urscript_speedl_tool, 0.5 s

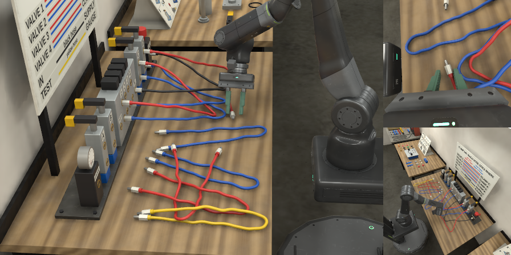R 90 1009 1645, -11 86 -51, -98 0 21, 32. Base. Camera 1025, -3 54 84, 100 5 0

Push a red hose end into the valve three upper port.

speedl(in_tool([0.009, 0.014, 0.006, 0.09, -0.02, -0.14]), a=5)
rq_move(182)
set_base([0.000, 0.000, 0.000])
